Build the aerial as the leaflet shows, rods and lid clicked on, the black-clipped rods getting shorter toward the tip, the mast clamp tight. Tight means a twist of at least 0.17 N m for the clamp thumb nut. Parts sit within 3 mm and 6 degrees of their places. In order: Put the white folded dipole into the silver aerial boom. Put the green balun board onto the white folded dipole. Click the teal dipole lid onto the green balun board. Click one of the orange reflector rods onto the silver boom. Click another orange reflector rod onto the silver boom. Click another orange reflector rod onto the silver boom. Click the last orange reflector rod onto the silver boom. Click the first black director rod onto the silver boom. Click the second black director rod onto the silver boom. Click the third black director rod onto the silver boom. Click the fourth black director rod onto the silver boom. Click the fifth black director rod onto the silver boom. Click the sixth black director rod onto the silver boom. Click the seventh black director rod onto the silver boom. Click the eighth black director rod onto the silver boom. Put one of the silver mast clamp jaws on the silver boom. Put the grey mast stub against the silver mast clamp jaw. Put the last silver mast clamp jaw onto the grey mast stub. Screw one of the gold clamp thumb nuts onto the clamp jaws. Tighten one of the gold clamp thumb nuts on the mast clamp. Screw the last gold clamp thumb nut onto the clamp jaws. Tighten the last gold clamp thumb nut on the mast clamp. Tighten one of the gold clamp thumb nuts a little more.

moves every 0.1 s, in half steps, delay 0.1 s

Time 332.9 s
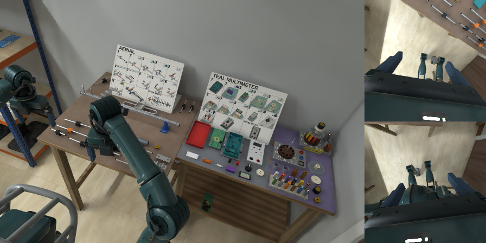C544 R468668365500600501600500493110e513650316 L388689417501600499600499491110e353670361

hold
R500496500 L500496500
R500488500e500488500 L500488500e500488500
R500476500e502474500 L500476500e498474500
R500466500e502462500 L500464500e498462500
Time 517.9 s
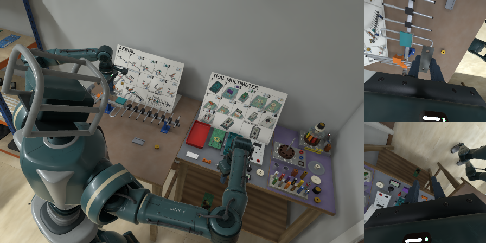C544 R577722390500600499409499458032e551665318 L434710499499600500465499406025e362668488

L419508571
L421520569
L422532564
L426542562
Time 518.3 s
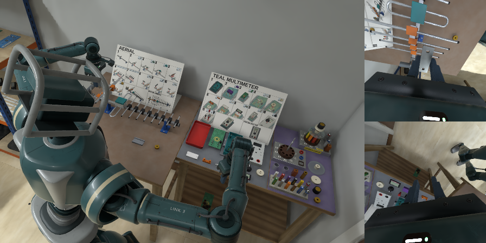C544 R577722390500600499409500458032e551665318 L416712515499600499465499406025e351672482

L426550560
L434552557
L445552550500498500500
L463544534
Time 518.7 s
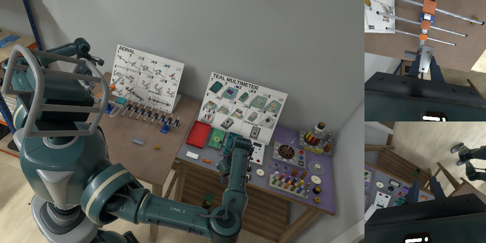C544 R576722390500600499409500458032e551665318 L401722528499600499465499406025e345675478

L484532516
L494516505
hold
hold
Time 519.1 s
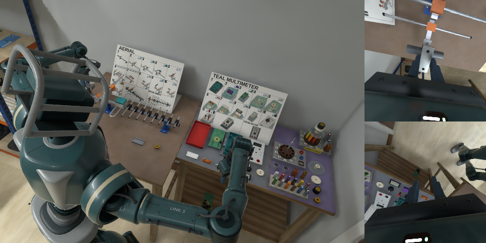C544 R577722390500600499409500458032e551665318 L395729533499600499466499406025e345676478

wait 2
L504500500
L508504499500502498500
L506506499
L504506500
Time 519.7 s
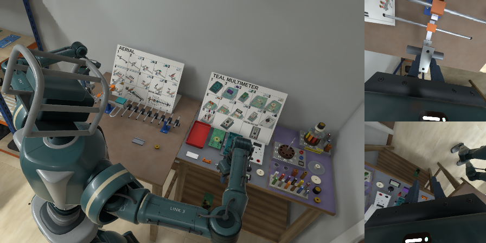C544 R577722390500600499409500458032e551665318 L396730532499600499466499406025e345676478

L502508500
L500510498
L500510500
L500514500500500500500
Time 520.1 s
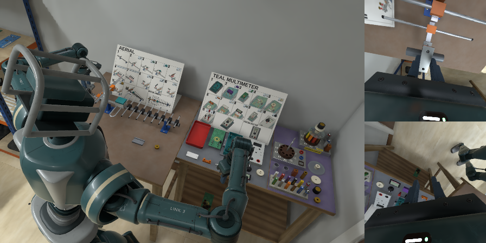C544 R577722390500600499409500458032e551665318 L397731532499600500465499406025e345676478

hold
hold
L500508500
L500500500
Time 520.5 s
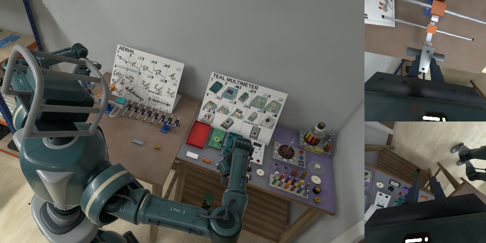C544 R577722390500600499409500458032e551665318 L397731532499600500465500406025e345676478

L500492500
L498488500
L498490500
L500496500
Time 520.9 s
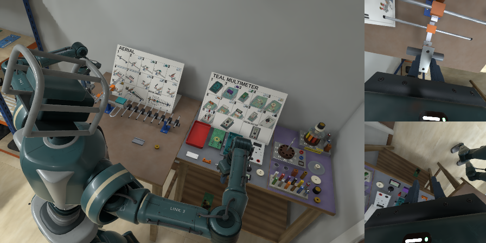C544 R577722390500600499409499458032e551665318 L396730532499600500465499406025e345676478

hold
hold
L500504498
L498508498
L498510500
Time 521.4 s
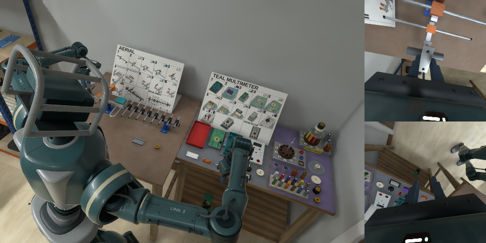C544 R577722390500600499409500458032e551665318 L397730532499600500465499406025e345676478

L498510500
L500510500
L500508500
L500506500
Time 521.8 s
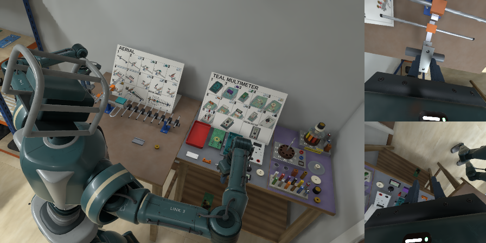C544 R577722390500600499409500458032e551665318 L396732532499600499465499406025e345676478

hold
hold
hold
L502506500
L502512498e502496502
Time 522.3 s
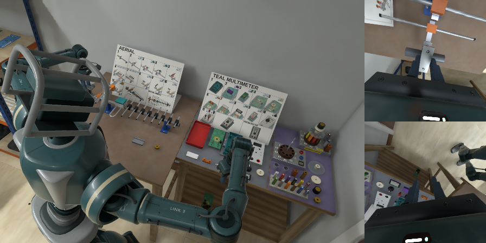C544 R577722390500600499409500458032e551665318 L396733532499600500465499406025e345676478

L500514498e502496502
L500512500e502498502
Le502502502
L500502500500500500514
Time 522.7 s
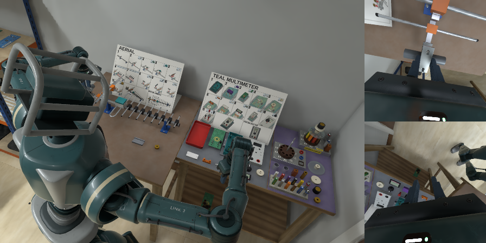C544 R577722390500600499409500458032e551665318 L396736532499600500465499406025e345676478

L500500500500500500509
hold
hold
L500498500
L500486500
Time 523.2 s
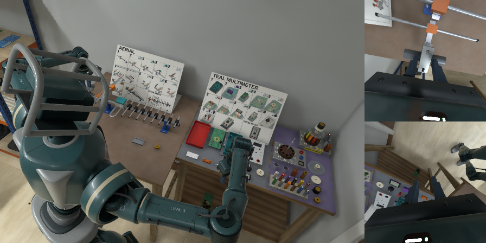C544 R577722390500600499409500458032e551665318 L396736532499600500465499406034e345676478

L502472500500496500500
L513454491500486500500
L530444479500476500500
L548440463500472500500
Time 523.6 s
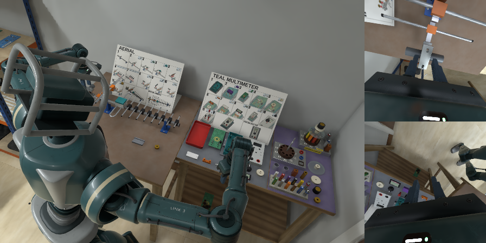C544 R576722390500600499409500458032e551665318 L397730532499600500470499405034e345675478

L561442453498470500500
Re500500502 L573448446498470500500e526482517
L580458441500472500500
L584466441500472500500
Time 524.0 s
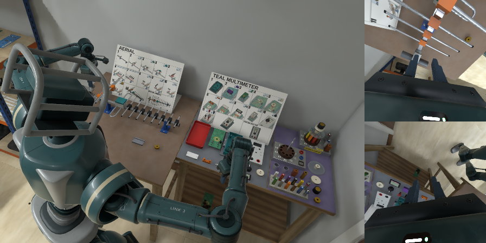C544 R576722390500600499409500458032e551665318 L410718522500600499491499400034e349673481

L586474441498472500504
L586484439498470500500
L586494439500470500500e557482526
L586504443500468500500e563480526
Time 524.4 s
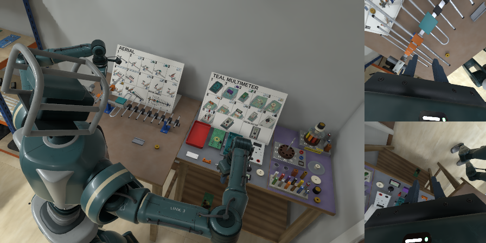C544 R577722390500600499409500458032e551665318 L429712508499600499513499401038e359670486

L586512443500468498500
L582526443500466498500
L579534443500466500500
L579544447498466500503
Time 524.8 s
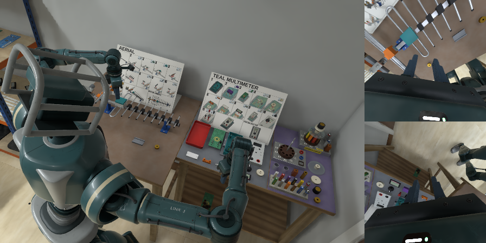C544 R577722390500600499409500458032e551665318 L447714495500600500536500407038e373667492

L579550451498466498500e578504512
L578558454500466498497
L574558454500466498500
L571562452500466500500
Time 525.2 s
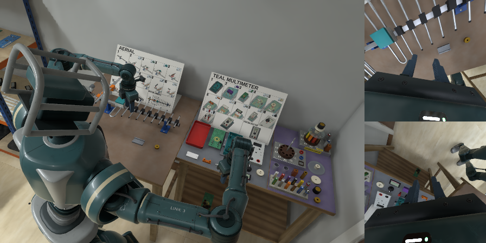C544 R577722390500600499409500458032e551665318 L465725484499600499559499419039e391668494

L571562452500466500500
L571564450500466498500
L567560449500466498500e579524484
L569560447500466500500
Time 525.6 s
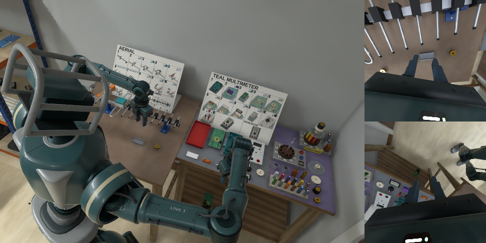C544 R577722390500600499409500458032e551665318 L480739473500600499577499437035e409674493

L571554446502466500500
L567548447500468498500
L560538456500474498500
L539530472500484498500
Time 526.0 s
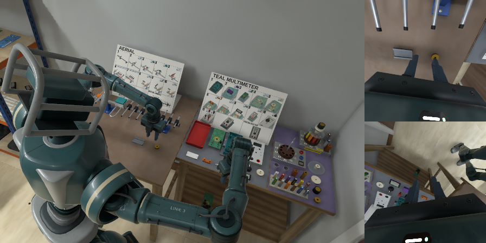C544 R577722390500600499409500458032e551665318 L496751461500600499591500458035e427681487

L519524486500492498500
hold
L500504500
hold
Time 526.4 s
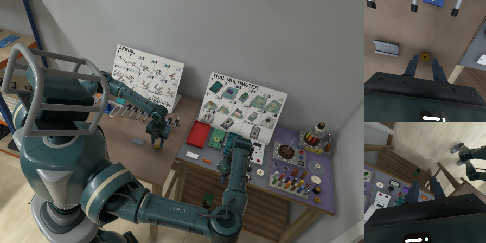C544 R577722390500600499409500458032e551665318 L501756457500600498594499466035e433684484

hold
L498516502
L498532502e502508498
L498532500
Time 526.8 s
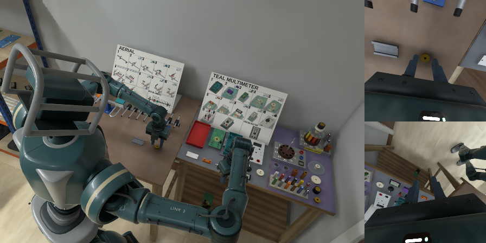C544 R576722390500600499409500458032e551665318 L501758457501600499594499466035e433685484

L500520498
L500510498500498500500
hold
hold
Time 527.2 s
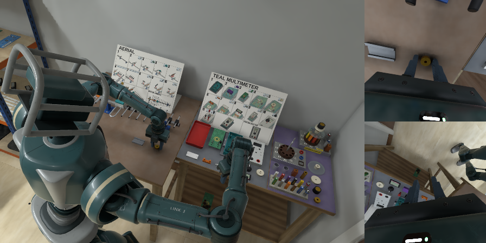C544 R577722390500600499409500458032e551665318 L501762457501600499594499466035e433687483

L502500500500500500482
hold
L500500500
hold
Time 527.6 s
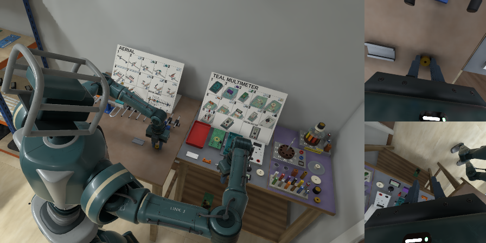C544 R577722390500600499409500458032e551665318 L501762457500600499594499466023e433687483

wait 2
L500498500
L498486502
L492472505500496500500
L473460515500486500500
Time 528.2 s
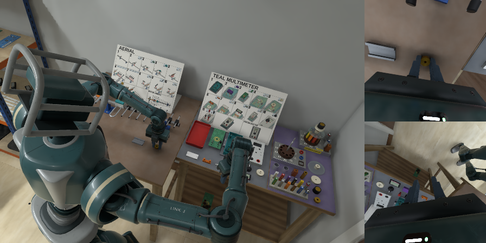C544 R577722390500600499409499458032e551665318 L501761457501600499594499466023e433686483

L453454529500476502500
L440444539500470500500
L436436543500466500500
L433432547500464502500e423458528
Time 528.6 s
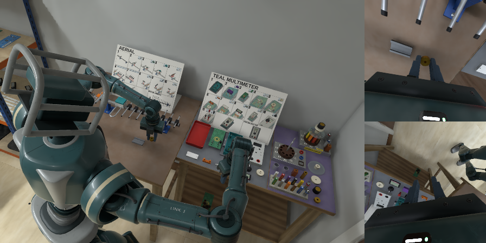C544 R577722390500600499409499458032e551665318 L492751463501600499598499482023e423681489

Re500498502 L429432552500464502500e418458523
L431434551500466500500e415466517
Re500504500 L431434551500468500500e417470511
L429434554500466502500e418470505
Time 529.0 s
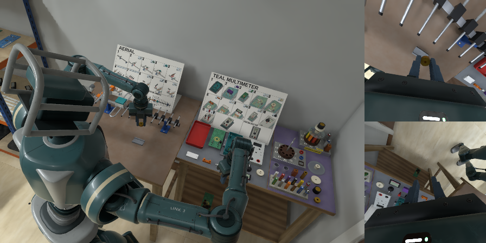C544 R577722390500600499409499458032e551664318 L477736474502600499600498509023e405673494

L429438556498466502500e419476498
L429442556498466500500
L426448558500466502500
L424448560502466502500
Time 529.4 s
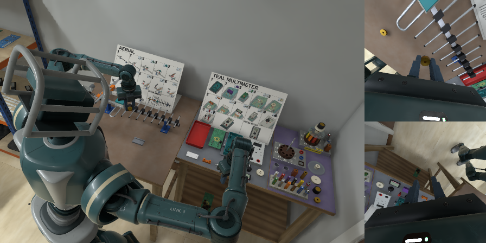C544 R577722390500600499409499458032e551666318 L462723486502600499594499534023e386668494

L424454562500464502500
L422462562500464500500
L418470565500464500500e431502479
L412482564500464500500e435504477
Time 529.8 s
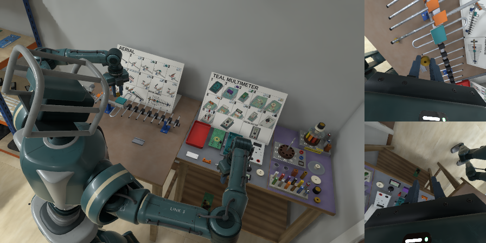C544 R577722390500600499409499458032e551666318 L445713499502600500582499557023e371667491

L410494560500464502500e439506474
L414508561500464502500
L416520565500466500500
L418534563500466500500
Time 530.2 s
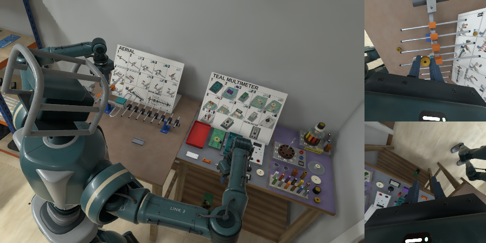C544 R577722390500600499409499458032e551665318 L426711513502600500563499578023e357669485

L420544559502466502500
L429552550502470502500
L438554541500474500500
L461544526502482500500
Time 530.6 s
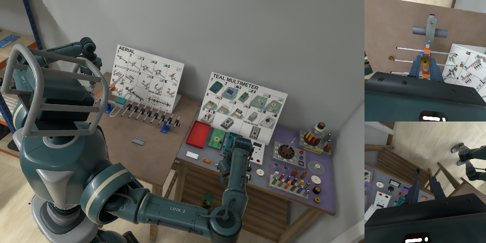C544 R576722390500600499409500458032e551665318 L409720526501600500542499591023e349673481

L483530512502492500500
L496516502
L500506500
hold
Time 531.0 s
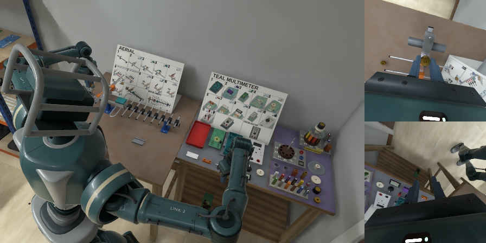C544 R577722390500600499409500458032e551665318 L404727530501600501534499594023e347674480

hold
L500506500500498500500
L500512502
L500512502
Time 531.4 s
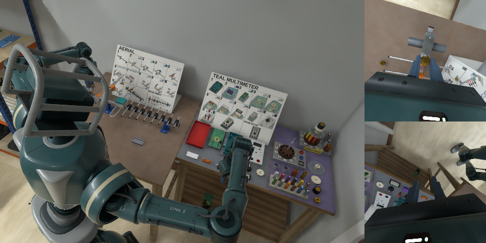C544 R577722390500600499409500458032e551665318 L404728530501600501534499594023e347674480

L502510500
L502510500
L500510500
L500506500
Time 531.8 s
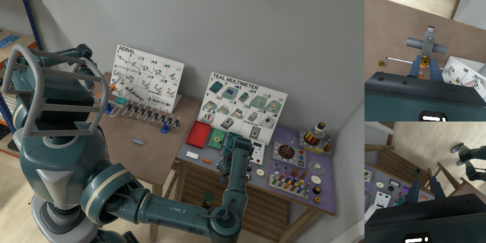C544 R577722390500600499409500458032e551665318 L404731530501600501534499594023e347675480

L500502500
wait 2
L500504500
L500510500500508500500
L500508502500544500500
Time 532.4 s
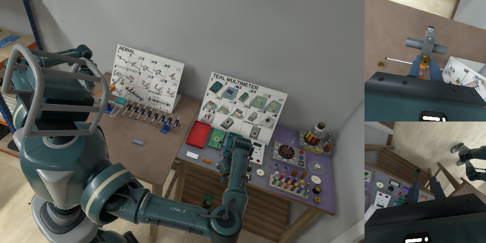C544 R577722390500600499409500458032e551665318 L404732530501600501534499594023e347675480

L500502502500582500500
L500502502500602500500
L500502500500606500500
L500502500500606500500
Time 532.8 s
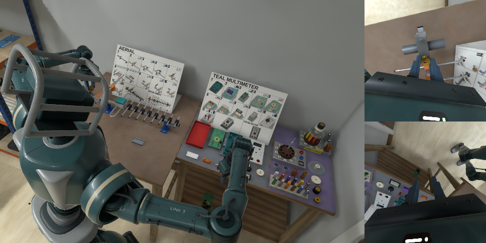C544 R576722390500600499409500458032e551665318 L404733530501600500576499565023e348675480

L500502500500606500500e502496502
L500502500500606502500
L500502500500604502500
L500502500500606500500
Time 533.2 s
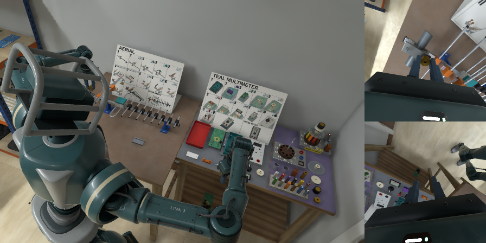C544 R577722390500600499409500458032e551665318 L403733529501600499600499492023e348675480

L500502500500606500500
L500502500500606502500
L500502500500606502500
L500502500498604500500
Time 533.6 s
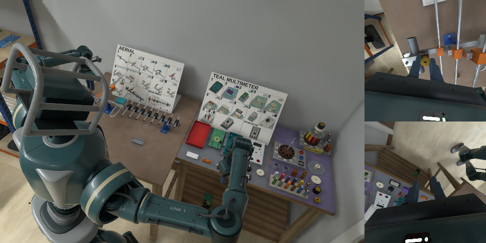C544 R577722390500600499409500458032e551665318 L403733529500600499564499423023e348675480

Re498500500 L498502500500606500500e500494500
L498502500500606500500
L498502500500606500500
L498502500500604500500
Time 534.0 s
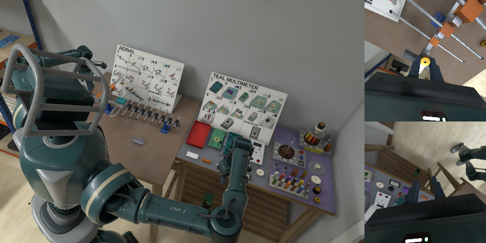C544 R577722390500600499409499458032e551665318 L402733530499600499489499401023e348675480

L498502500500604502500
L498502500500606502500
L498502500500606500500
L498502500500604500500
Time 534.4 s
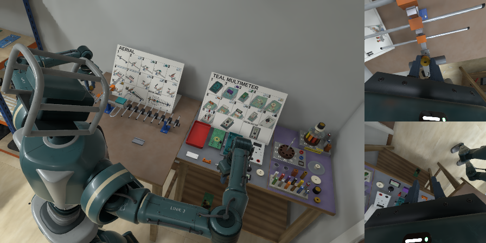C544 R577722390500600499409500458032e551665318 L403733531498600501422499438023e348675480

L498502500500604500500
L498502500500606500500
L498502500500598500500
L500502500500562500500
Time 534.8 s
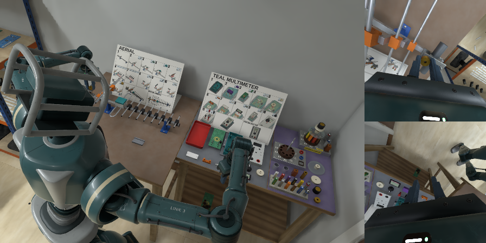C544 R577722390500600499409499458032e551665318 L403733531499600501401499511023e347675480

hold
hold
L500502500500500500500
hold
L500502500500500500515
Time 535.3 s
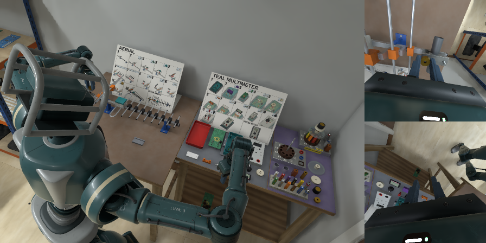C544 R577722390500600499409500458032e551665318 L403733531500600502408499538023e347676480

L500502500500500500509
L500502500500492500500
L500500500500454500500
L500500500500414500500
